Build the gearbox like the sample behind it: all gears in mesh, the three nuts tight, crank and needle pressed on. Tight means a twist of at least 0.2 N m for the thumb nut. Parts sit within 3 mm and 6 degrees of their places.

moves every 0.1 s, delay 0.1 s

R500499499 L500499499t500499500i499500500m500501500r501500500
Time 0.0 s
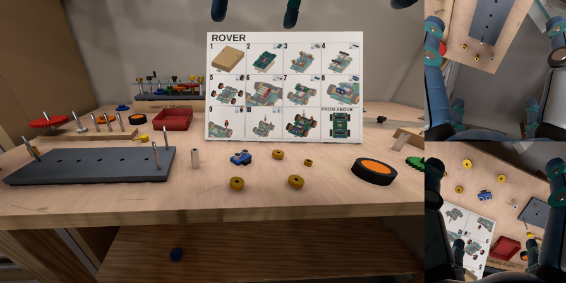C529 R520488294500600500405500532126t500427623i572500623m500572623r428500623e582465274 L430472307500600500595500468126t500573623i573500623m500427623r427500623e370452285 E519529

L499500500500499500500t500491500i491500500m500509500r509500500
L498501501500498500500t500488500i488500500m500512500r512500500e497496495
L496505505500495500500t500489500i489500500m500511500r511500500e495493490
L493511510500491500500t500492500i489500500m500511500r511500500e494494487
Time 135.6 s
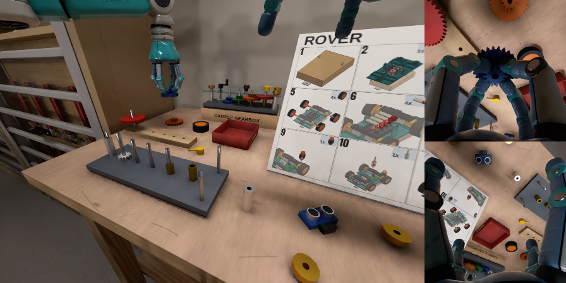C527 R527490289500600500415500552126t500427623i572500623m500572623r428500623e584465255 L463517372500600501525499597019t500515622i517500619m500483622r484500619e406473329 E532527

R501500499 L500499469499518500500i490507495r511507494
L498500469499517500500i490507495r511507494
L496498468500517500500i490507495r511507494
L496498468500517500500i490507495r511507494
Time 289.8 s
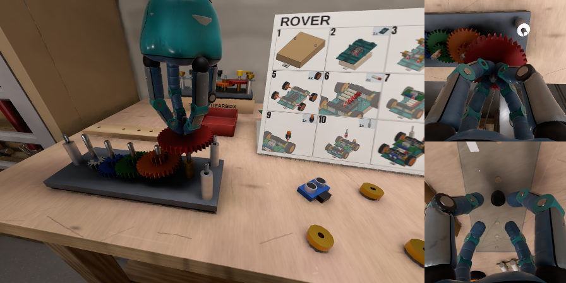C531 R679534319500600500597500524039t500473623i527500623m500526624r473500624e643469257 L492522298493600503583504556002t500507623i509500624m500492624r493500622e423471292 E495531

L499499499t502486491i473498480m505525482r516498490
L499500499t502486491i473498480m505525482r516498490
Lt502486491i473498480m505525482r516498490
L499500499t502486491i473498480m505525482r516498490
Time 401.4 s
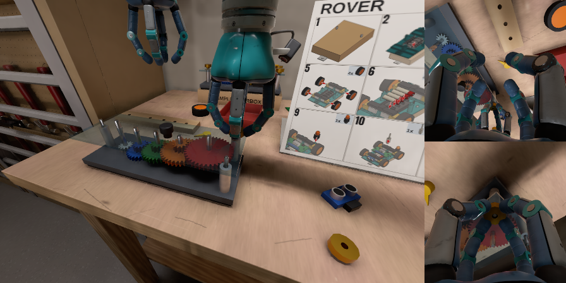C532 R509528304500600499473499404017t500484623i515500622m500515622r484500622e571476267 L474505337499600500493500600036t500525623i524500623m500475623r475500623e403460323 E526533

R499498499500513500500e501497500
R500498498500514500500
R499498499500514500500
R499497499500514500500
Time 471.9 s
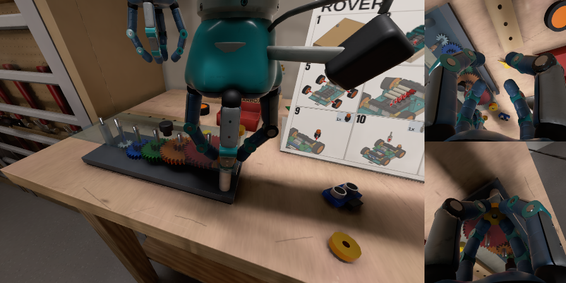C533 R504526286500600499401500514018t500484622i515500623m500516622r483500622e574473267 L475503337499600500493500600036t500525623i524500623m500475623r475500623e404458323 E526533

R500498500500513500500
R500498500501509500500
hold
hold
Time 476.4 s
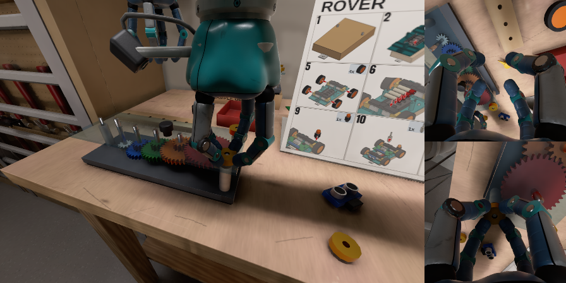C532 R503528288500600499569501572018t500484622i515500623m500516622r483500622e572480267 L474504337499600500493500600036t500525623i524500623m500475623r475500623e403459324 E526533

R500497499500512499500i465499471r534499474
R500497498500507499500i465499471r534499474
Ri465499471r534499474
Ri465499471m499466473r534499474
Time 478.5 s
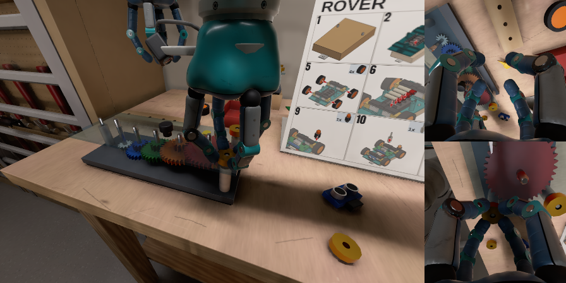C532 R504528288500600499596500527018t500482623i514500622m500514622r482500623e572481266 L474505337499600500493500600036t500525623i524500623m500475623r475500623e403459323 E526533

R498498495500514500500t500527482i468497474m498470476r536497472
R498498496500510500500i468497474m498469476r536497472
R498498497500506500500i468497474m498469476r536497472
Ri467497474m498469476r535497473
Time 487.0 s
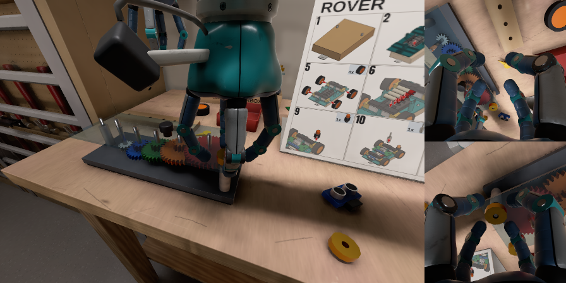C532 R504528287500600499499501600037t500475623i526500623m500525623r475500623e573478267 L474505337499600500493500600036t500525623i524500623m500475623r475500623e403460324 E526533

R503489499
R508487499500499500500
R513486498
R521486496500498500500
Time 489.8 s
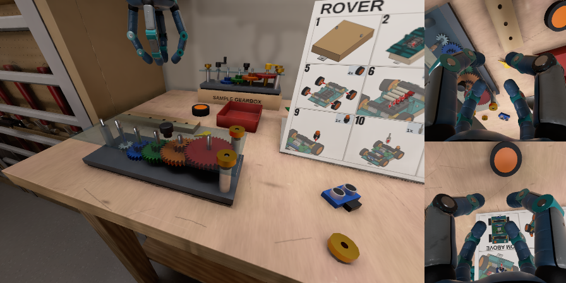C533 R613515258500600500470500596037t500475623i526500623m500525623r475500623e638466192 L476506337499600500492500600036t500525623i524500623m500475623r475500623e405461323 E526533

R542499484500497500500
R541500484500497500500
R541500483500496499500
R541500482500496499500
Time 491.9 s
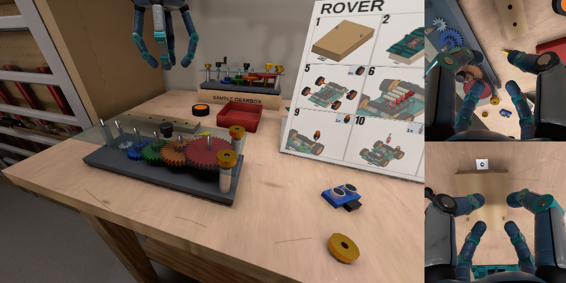C532 R661514239500600500457500590037t500475623i526500623m500525623r475500623e633458172 L480506329499600500492500600042t500528623i527500623m500472623r473500623e408461326 E526533

L522505467500499500500
L524504467500499500500
L525504467
L525505468500499500500
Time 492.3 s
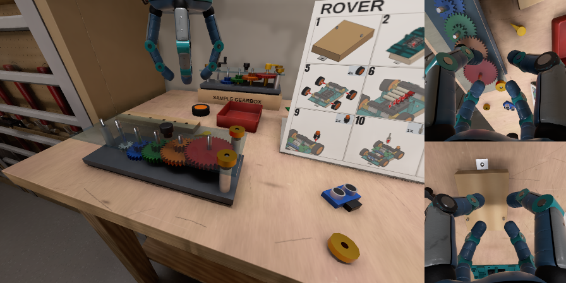C532 R661514239500600500457500590037t500475623i526500623m500525623r475500623e633458172 L490509315499600500490500599042t500528623i528500623m500472623r472500623e420462329 E526533

L524505470
L524505472
L525505472
L526505473500501499500
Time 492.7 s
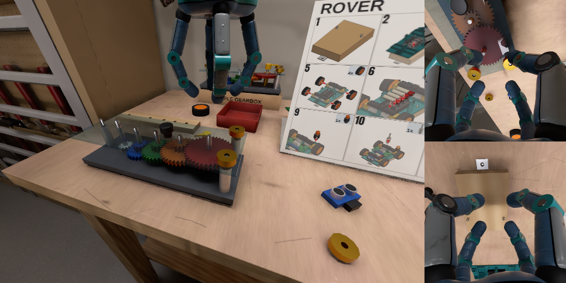C532 R661514239500600500457500590037t500475623i526500623m500525623r475500623e633458172 L501512302499600500489500599042t500528623i528500623m500472623r472500623e435464330 E526533

L527505475
L526505475500501500500
L524506474
L524507475500501500500
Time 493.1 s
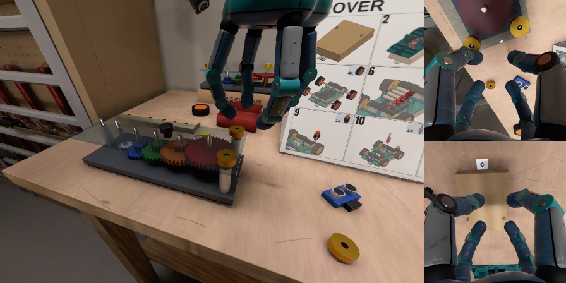C532 R661514239500600500457500590037t500475623i526500623m500525623r475500623e633458172 L513515291499600500490500600042t500528623i528500623m500472623r472500623e451466328 E526533

L524507476
L524506475500502499500
L524505475
L522507477500501500500
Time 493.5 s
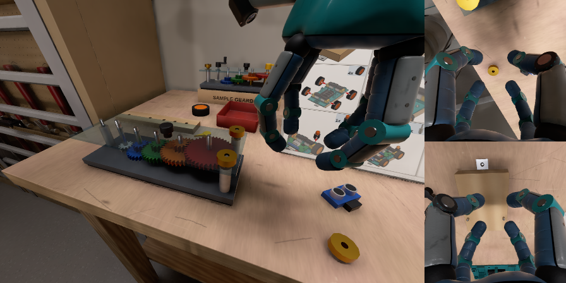C532 R661514239500600500457500590037t500475623i526500623m500525623r475500623e633458172 L524519280499600500492500600042t500528623i528500623m500472623r472500623e466468323 E526533

L519509480499501500500
L514513485
L508516490500502499500
L505517494
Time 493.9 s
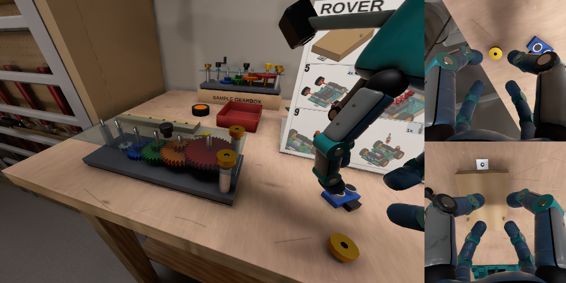C533 R663515240500600500457500590037t500475623i526500623m500525623r475500623e636459173 L534525272499600500493500600042t500528623i528500623m500472623r472500623e478472317 E526533

L503517496500502500500
L502517496
L502517496500501500500
L502516496
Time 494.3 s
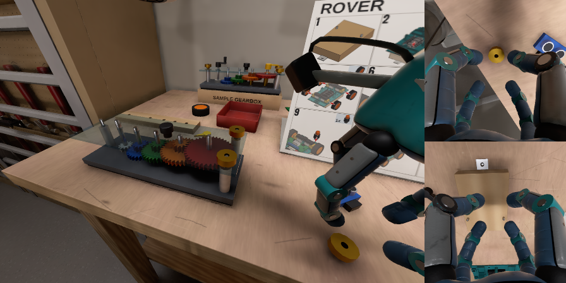C533 R663515240500600500457500590037t500475623i526500623m500525623r475500623e636459173 L536533269499600500496500600042t500528623i528500623m500472623r472500623e480477316 E526533

L502513496501501499500
L501508498
L501504499500501500500
hold
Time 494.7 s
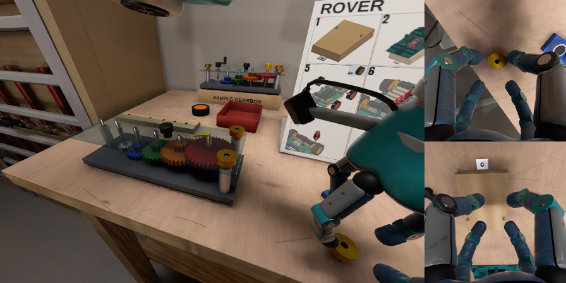C533 R663515240500600500457500590037t500475623i526500623m500525623r475500623e636459173 L537540268500600500497500600042t500528623i528500623m500472623r472500623e481480314 E526533

hold
hold
L499500500
L498502500
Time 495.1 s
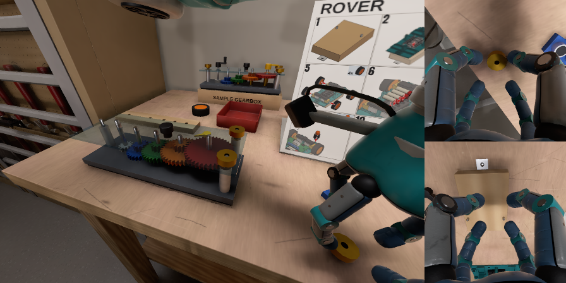C532 R661514239500600500457500590037t500475623i526500623m500525623r475500623e633458172 L535539268499600500498500600042t500528623i528500623m500472623r472500623e480479314 E526533

L499505501
L500506502
L500507501
L500506500
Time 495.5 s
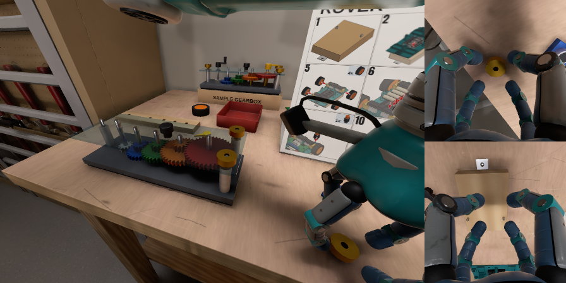C532 R661514239500600500457500590037t500475623i526500623m500525623r475500623e633458172 L535542269499600500498500600042t500528623i528500623m500472623r472500623e479481314 E526533

L499504500
L499502501
hold
hold
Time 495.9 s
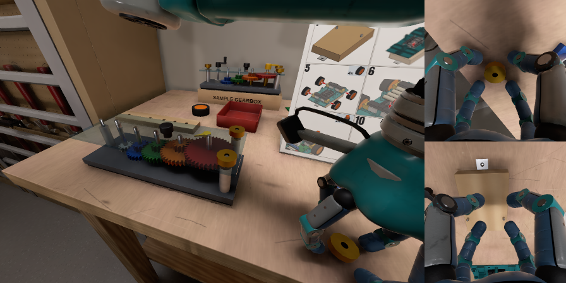C533 R663515240500600500457500590037t500475623i526500623m500525623r475500623e636459173 L537546269499600500498500600042t500528623i528500623m500472623r472500623e481484314 E526533

hold
Lt500494500i495500500m500505500r505500500
hold
Lt500494500i495500500m500505500r505500500
Lt500494500i495500500m500505500r505500500
L499498499t500494500i495500500m500505500r505500500
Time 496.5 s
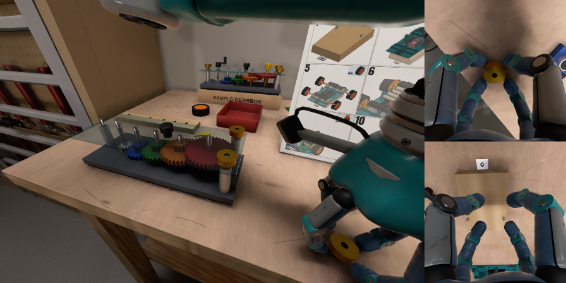C532 R661514239500600500457500590037t500475623i526500623m500525623r475500623e633458172 L535544269499600500498500600032t500522624i524500623m500477623r477500623e479482314 E526533

Lt500494500i495500500m500505500r505500500
Lt500494500i494500500m500506500r505500500
Lt500498500i494500500m500501500r505500500
Lt500500499i494500499r500500499
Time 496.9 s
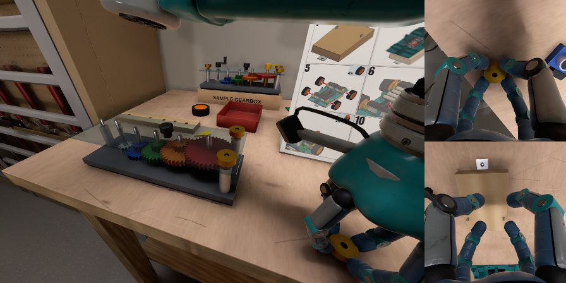C532 R661514239500600500457500590037t500475623i526500623m500525623r475500623e633458172 L535544269499600500498500600022t500516624i518500623m500481624r481500624e479482314 E526533

Lt500494497i495500497m500507497r506500497
Lt500487494i487500492m500517492r515500492
Lt500485493i483500490m500521490r520500490
Lm500520490
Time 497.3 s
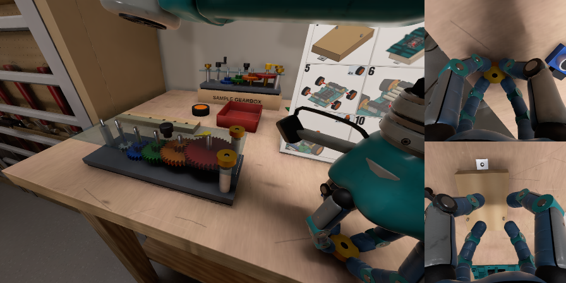C532 R661514239500600500457500590037t500475623i526500623m500525623r475500623e633458172 L534544269499600500498500600020t500514623i515500623m500482624r482500623e479482314 E526533

Li484500492
Lr518500491
hold
hold
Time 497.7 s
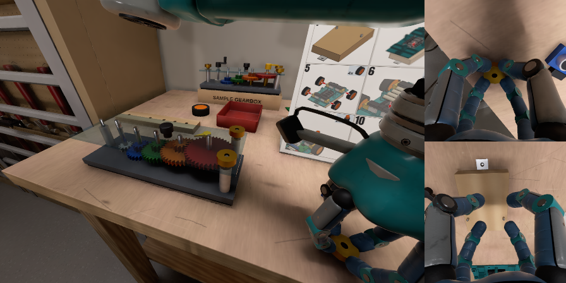C533 R663515240500600500457500590037t500475623i526500623m500525623r475500623e636459173 L537546269499600500498500600019t500514623i515500623m500482623r483500623e481484314 E526533

hold
L500497500
L500496500
L500493500
L499491500
L499488500500499500500
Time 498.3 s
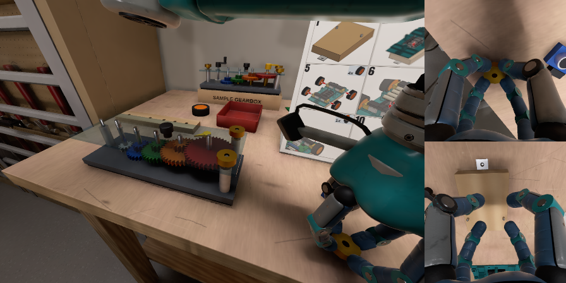C533 R663515240500600500457500590037t500475623i526500623m500525623r475500623e636459173 L537544269499600500498500600019t500514623i515500623m500482623r483500623e481483314 E526533

L498485501
L497480502500499500500
L495476504500498500500
L494474506500498500500
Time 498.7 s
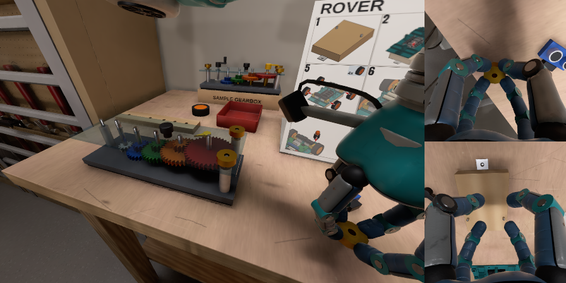C533 R663515240500600500457500590037t500475623i526500623m500525623r475500623e636459173 L536539270499600500496500600019t500514623i515500623m500482623r483500623e480480316 E526533

L493473508500497500500
L489474510500497500500
L484477511500496500500
L478481512500495500500
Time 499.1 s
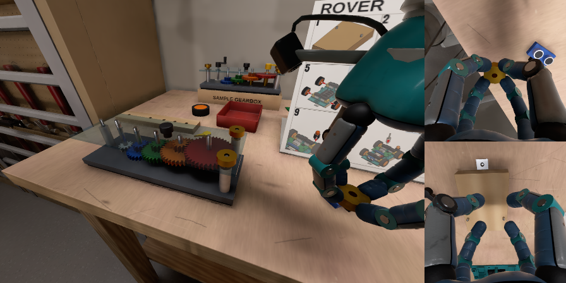C533 R663515240500600500457500590037t500475623i526500623m500525623r475500623e636459173 L533528274500600500492500600019t500514623i515500623m500482623r483500623e476474319 E526533

L474485513500495500500
L470489514500494501500
L469491515500494501500
L468494516500494500500
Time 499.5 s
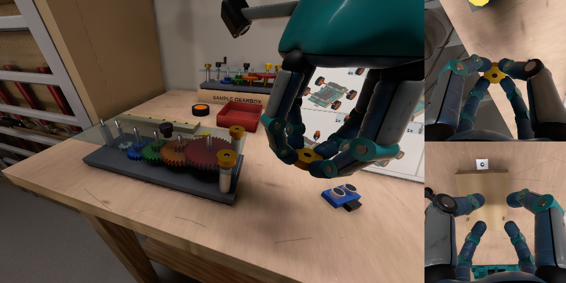C533 R663515240500600500457500590037t500475623i526500623m500525623r475500623e636459173 L522522280500600500484500599019t500514623i515500623m500482623r483500623e465470324 E526533

L467495517500494500500
L466495517500494500500
L465495517500494501500m499520489r518499491
L465496516500494501500m499520489r518499491
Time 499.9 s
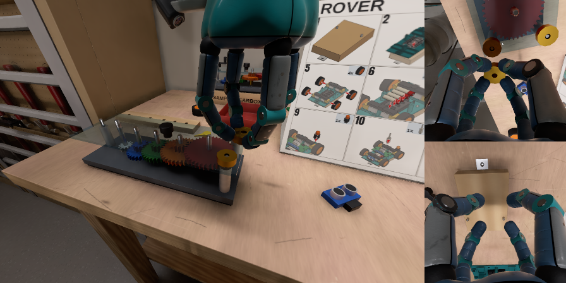C532 R661514239500600500457500590037t500475623i526500623m500525623r475500623e633458172 L505518287500600500475500597019t500514623i515500623m500482623r483500623e446468329 E526533

L465496516500494500500m499520489r518499491
L466497517500494500500m499520490r518499491
L466498517500494501500m499520490r518499491
L467498516500494501500i484499491m499520490r518499491e457492493
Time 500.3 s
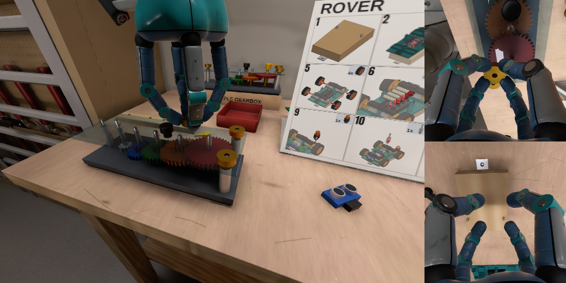C532 R661514239500600500457500590037t500475623i526500623m500525623r475500623e633458172 L490518295500600500467500594018t500514623i515500623m500482623r483500623e427467330 E526533

Re499496500 L468499515500494500500i484499491m499520490r518499491
L468499515500494500500m499520490r518499491
L468498515501494500500i484499492m499520490r518499491
L468497515501493500500i484499492m499520490r518499491
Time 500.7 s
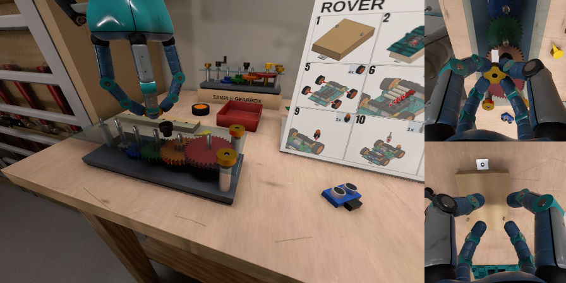C533 R663515240500600500457500590037t500475623i526500623m500525623r475500623e635458173 L478519302500600499458500591018t500514623i515500623m500482623r483500623e409465325 E526533

L468497516500493500500i484499492m498520490r518499491
L467499516500494501500i484499491m498520490r518499491
L467500515500494501500i484499491m498520490r518499491
L470501513500493500500i484499491m498520490r518499491
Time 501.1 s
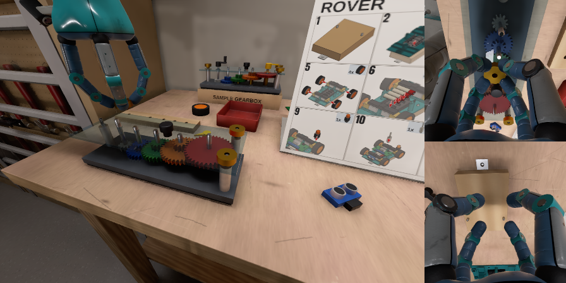C532 R661513239500600500457500590037t500475623i526500623m500525623r475500623e633457173 L462517309499600500449500586018t500514623i515500623m500482623r483500623e390460317 E526533

L473502511500493500500i484499492m498520490r518499491
L479503509500494500500i484499492m498520490r518499491
L485505506500495500500i484499492m498520490r518499491
L489506504500495500500i484499491m498520490r518499491
